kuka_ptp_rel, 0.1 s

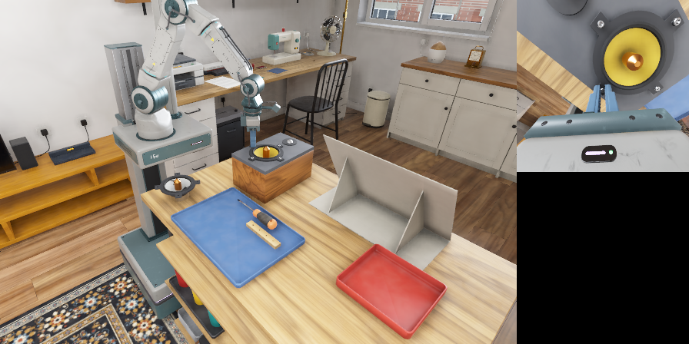R joints -29 23 0 115 1 41 156, 451 242 157, 0 0 -100, 79 -61 0, 8. Torso joints 555. Base. Camera 1314 -453 718, -65 54 -53, 64 77 0

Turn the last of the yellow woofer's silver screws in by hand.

PTP_REL {A1 -0.01, A2 0.00, A3 0.01, A4 -0.01, A5 -0.01, A6 0.04, A7 0.19}
GRIP(6.7)
